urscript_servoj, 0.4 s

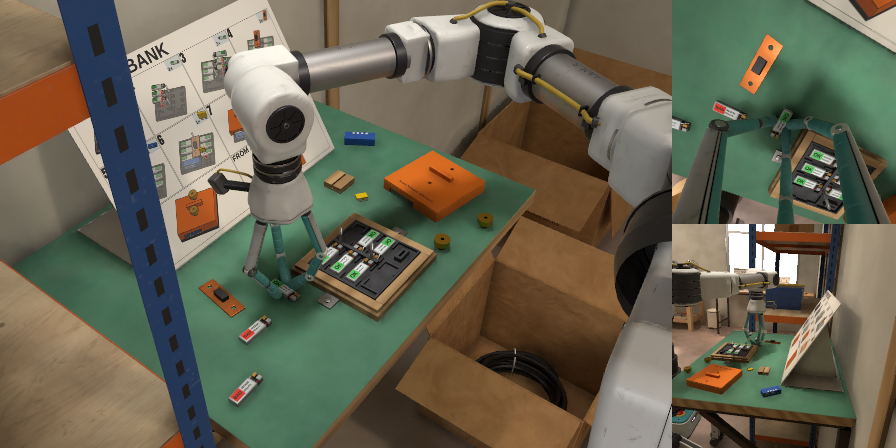R joints 92 41 -85 100 -93 93 -21, 521 -109 864, 0 0 -100, -18 -98 0, 11, tips 0 -18 199, 7 7 197, -4 7 198. Torso joints 272. Camera 94 429 1582, 40 -63 -66, -85 -53 -1
servoj([1.6080, 0.7105, -1.4849, 1.7410, -1.6167, 1.6187, -0.3668])
rq_move(239)
set_thumb([0.000, -0.018, 0.199])
set_index([0.007, 0.007, 0.197])
set_middle([-0.004, 0.007, 0.198])
set_torso([0.272])

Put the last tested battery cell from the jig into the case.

servoj([1.6057, 0.7112, -1.4866, 1.7419, -1.6192, 1.6168, -0.3667])
rq_move(215)
set_thumb([0.000, -0.026, 0.199])
set_index([0.017, 0.011, 0.198])
set_middle([-0.017, 0.013, 0.199])
